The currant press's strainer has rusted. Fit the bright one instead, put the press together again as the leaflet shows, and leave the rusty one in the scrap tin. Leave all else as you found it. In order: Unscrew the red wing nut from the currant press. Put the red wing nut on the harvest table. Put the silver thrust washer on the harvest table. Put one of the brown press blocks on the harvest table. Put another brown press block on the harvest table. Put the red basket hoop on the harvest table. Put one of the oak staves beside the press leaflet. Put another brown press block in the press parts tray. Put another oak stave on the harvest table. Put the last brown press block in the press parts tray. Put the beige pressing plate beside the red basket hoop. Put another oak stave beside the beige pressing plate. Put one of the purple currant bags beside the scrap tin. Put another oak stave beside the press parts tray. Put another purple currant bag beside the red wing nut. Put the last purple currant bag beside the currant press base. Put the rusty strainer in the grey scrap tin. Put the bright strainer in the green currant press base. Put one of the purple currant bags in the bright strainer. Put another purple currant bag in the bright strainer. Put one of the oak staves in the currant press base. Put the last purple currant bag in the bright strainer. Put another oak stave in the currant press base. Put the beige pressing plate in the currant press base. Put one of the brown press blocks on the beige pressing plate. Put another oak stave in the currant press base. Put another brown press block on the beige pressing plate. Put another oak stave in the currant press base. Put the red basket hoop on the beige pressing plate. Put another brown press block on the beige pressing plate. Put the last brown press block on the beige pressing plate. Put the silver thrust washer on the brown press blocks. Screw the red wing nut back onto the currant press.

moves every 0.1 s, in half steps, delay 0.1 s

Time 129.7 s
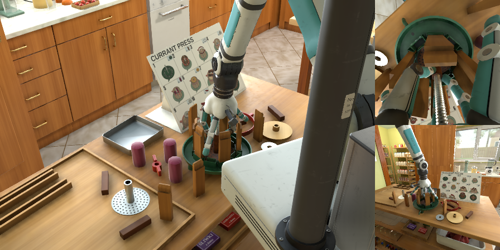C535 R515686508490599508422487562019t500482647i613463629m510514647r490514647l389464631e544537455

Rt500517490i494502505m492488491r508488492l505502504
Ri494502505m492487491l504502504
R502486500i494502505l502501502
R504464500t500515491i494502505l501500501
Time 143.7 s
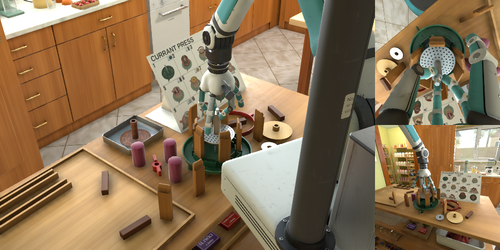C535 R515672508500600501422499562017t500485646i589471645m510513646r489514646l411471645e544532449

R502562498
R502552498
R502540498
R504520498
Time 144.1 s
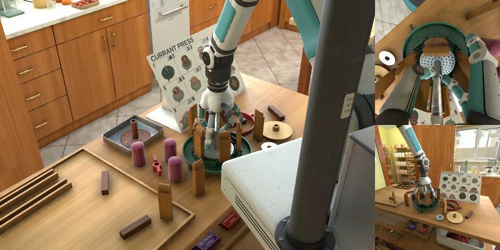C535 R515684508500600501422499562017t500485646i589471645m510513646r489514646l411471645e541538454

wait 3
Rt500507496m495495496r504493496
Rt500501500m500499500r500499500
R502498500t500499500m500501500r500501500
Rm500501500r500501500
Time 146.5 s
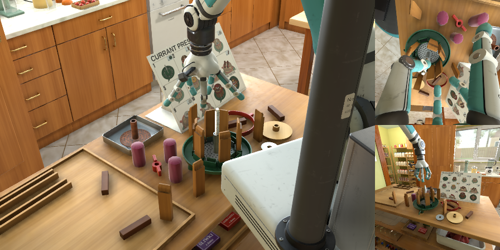C535 R502654509502600508510492599057t500463646i605466636m522529646r479530646l388464630e542526439

R464518501506580500500l499500499
R464522501506582500500
R464526501506584498500
R464528501504584496500
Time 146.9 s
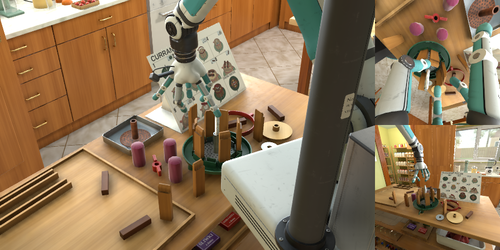C535 R494658509508599509560488579058t500463646i605466636m522530646r478530646l387463629e537530441

R464530501504582496500
R466532503504582496500
R466534503502582496500
R466536503502580496500
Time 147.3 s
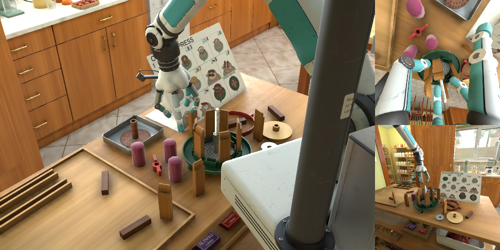C535 R486665510516599504595483528058t500463646i605466636m522530646r478530646l387463629e528539447

R466540501502576496500
R472548501500568496500
R478556503500556498500
R488554502500534500500
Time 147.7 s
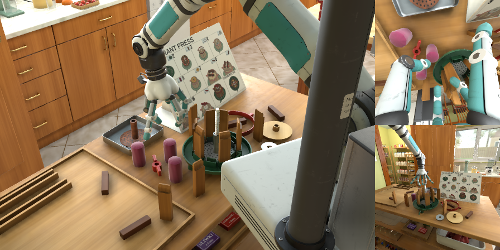C535 R478675510520598494594480472058t500463646i605466636m522530646r478530646l387463629e520551453

R498546500500514500500
R502528498
hold
hold
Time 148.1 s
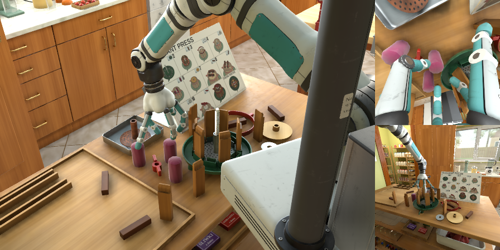C535 R476685511519598491588479457058t500463646i605466636m522530646r478530646l387463629e517559457

R506508498
R508524496
R506536496
R504540496i508497493m499500500r501499500
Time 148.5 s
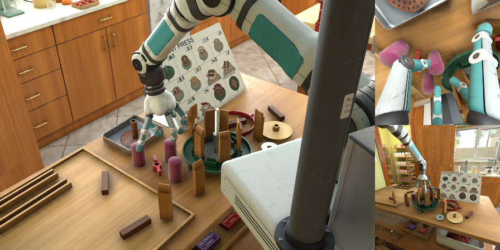C535 R477688510519598491588479457058t500463646i605466636m522530646r478530646l387463629e517560457

R502532498t500504500m498497500r502496500
R504524498
R504512498m498497500r503496500
Rt500504500m498497500r503497500
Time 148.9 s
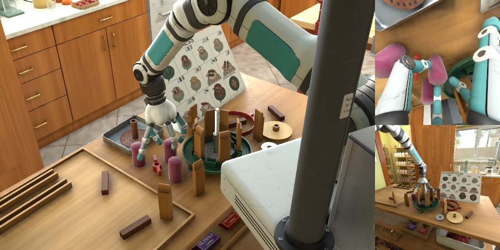C535 R477695510519598491588479457053t500466646i612464630m520528646r480527646l387463629e515565459

R502500500m498497500r503497500
Rt500504500m498497500r503496500
Rt500504500m498497500
Rm498497500r503496500
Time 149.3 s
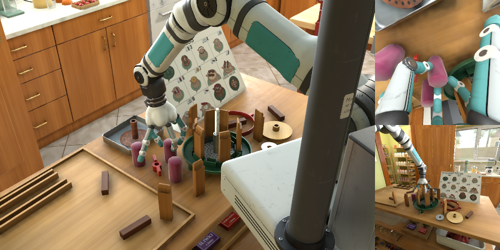C535 R477697510519598491588479457043t500471646i613463629m518524646r483523647l387463629e515566459

Rt500499500m497497500r499500500
Rt500502499m499499499r501498499l501500501
R502496498t500507497i498501502m497496498r504495497l504501503
R502480498t500512495i495502505m495493496r507491495l506502505
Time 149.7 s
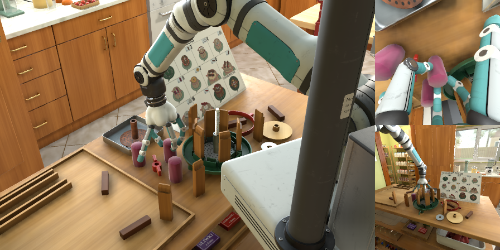C535 R477696510519598491588479457041t500471646i613463629m517523646r483523647l387463629e515565459

R504456500t500513495i493502506m494492496r507490495l506502505
R506426500i493502506l506502505
R508404502i494502505r506491496l506502505
R514392502500502500500i494502505m495492496l506502504
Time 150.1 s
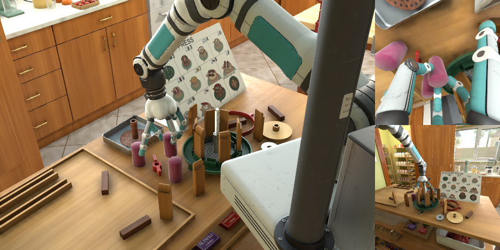C535 R477688510519598491588479457038t500473646i607465635m516522646r484522646l394465635e517559457

R524386501500504500500l506502504
R540384505498508500500l506502504
R552386506498510500500i498501501l507502504
R562390508500510500500l507502504
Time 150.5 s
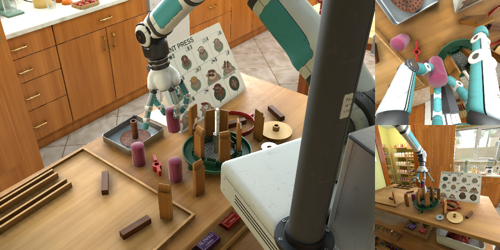C535 R482663511518598491586480454038t500473646i601467639m516522646r484521646l401468640e525544451

R570396510500512498500t500512494i498500501l506502503
R578412512498514498500i496501502l505502503
R580436512498514498500i495501503
R568476510500512500500
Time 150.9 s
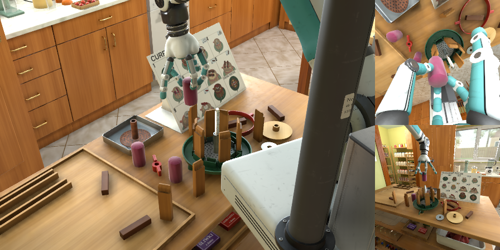C535 R497641513517598489582480446038t500473646i598468641m516522646r485521646l409470644e537532445

R550512506500510500500i496501502
R528546503
R510568500
R504564498i498501501
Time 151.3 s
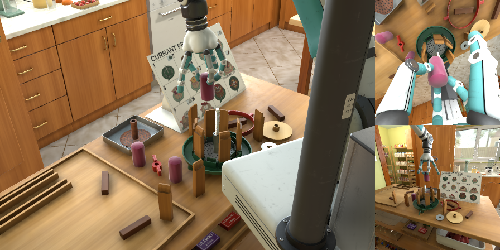C535 R508643515516598487578480441038t500473646i593469644m516522646r485521646l410471645e542531446

R502544498
R504520498
R504504498i498501501
hold
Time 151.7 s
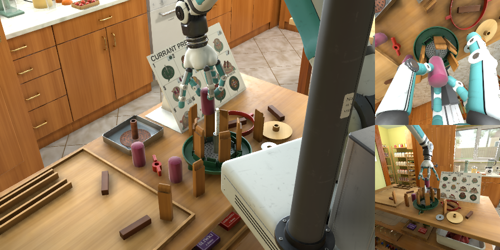C535 R508654515516598487578479441038t500473646i591470644m516522646r485521646l410471645e540534450

R502498498
hold
hold
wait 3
R504504494504500506500
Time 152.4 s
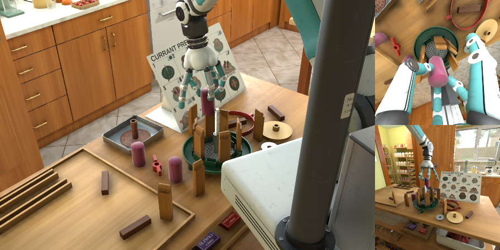C535 R508654515516598487578479441038t500473646i590471645m516522646r485521646l410471645e540534449

R504512490508500510500
R504528492506500508500
R504548496i499500500m496491496r505491496
R504558498
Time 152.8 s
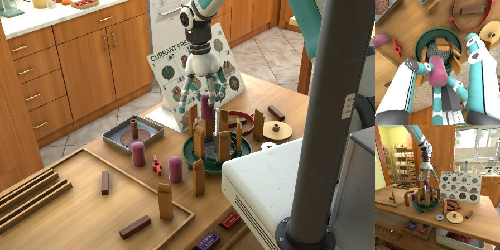C535 R508659513511599491579486440038t500473646i590471645m516522646r485521646l410471645e541533448

R504560498
R504560498
R502560500
R502558500
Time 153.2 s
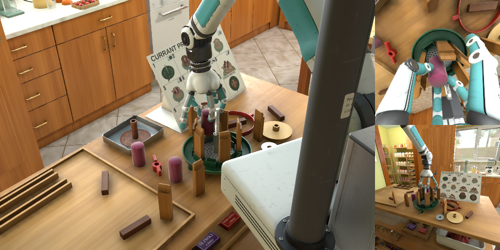C535 R508673513511599491579485440038t500473646i589471645m516522646r485521646l410471645e538539454

R502558500
R504552498
R504542498
R502522498
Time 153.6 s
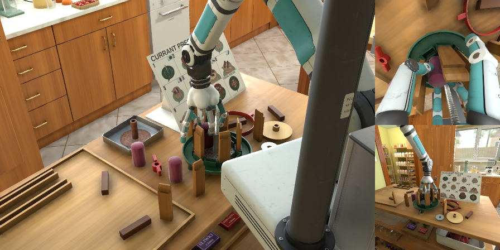C535 R508687513512599491579485440038t500473646i589471645m516522646r485521646l410471645e534548460

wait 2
Rt500509496m497494498r503493497
R504498498t500503499m499498499r501498499
R504496498t500499500m500501500r500501500
hold
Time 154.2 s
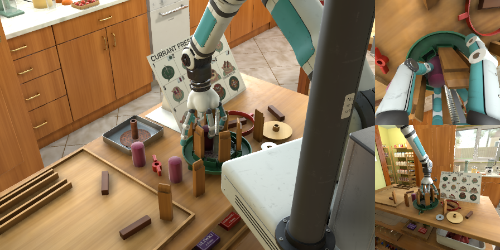C535 R508687513511599491579486440040t500471646i589471645m517523646r484522646l410471645e534548460

R502496498m501501500r500501500
R502492498t500500499r499501500
R502476498t500498500m502502500r498502500
R504456500t500498500m501501500
R504430500r499501500
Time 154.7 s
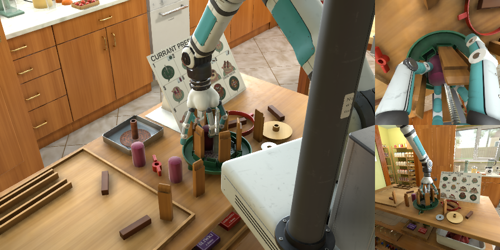C535 R508685513511599491579486440043t500471646i589471645m518524646r483524646l410471645e534546459

R504412498t500499500i511497494r499501500l490497494
R502402500t500499500i513496492m500501500r499501500l484495490
R502402500t500499500i513496492l483494488
R498416494500496498500t500499500i512496492r499501500l488496491
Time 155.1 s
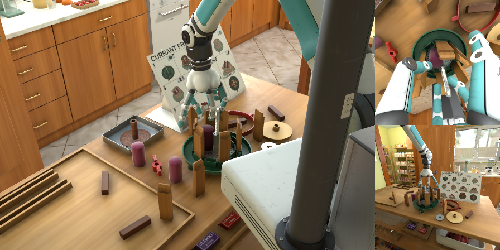C535 R508664513511599492579486440046t500469646i599468640m518525646r482525646l399468639e540534450

R490438486498490498500i509497494l491497493
R473472471496476496500i508497494m501501501
R459500455496462496500t500497501i505498496m502502501r498502501l497499497
R448524446498454494500t500494500i503499497m504505500r497504500
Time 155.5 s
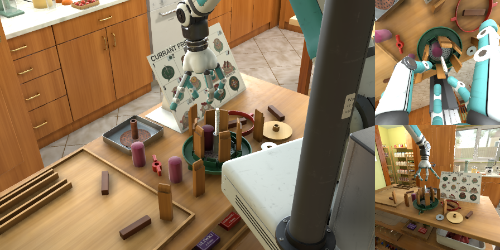C535 R505654510513599492584484448048t500468646i610464632m519526646r481526646l388464630e540531445

R442536442498450494500t500495500m503504500r497504500l499500499
R442544442498450492500l498499498
R444546444498450494500
R448552446498454494500l496499496
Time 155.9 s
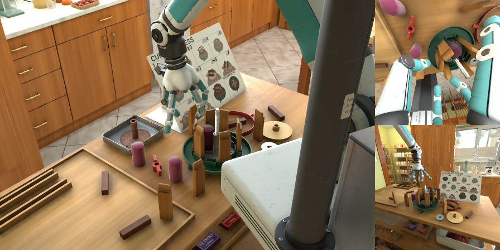C535 R493661498521598497596479482058t500463646i612463629m522530646r478530646l390464632e530533442

R456558451500460496500
R469568465500470498500l497499497
R481572477500482498500l497499497
R492560488500492500500
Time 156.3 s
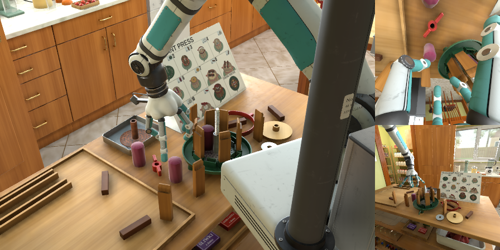C535 R482677487526597503596474514059t500463646i613463629m522530646r478530647l389464631e518542441

R500542496
R504522498
hold
hold
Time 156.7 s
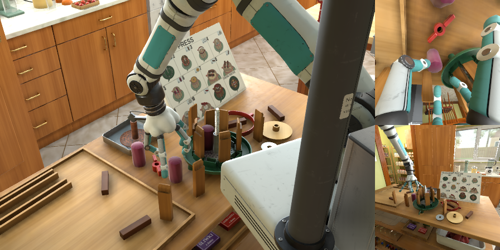C535 R481685487526597504595474516059t500463646i613463629m522530646r478530647l389464631e515546443

hold
R504510498
R506526496
R506538496
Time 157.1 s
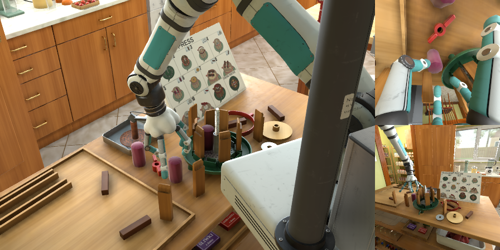C535 R481686486525597504595474516059t500463646i613463629m522530646r478530647l389464631e515546443

R504540498t500501500m499499500r501499500l499499499
R504534498t500504500m497496500r503496500
R502524498
R502512498t500504500m497496500r503496500l499500499
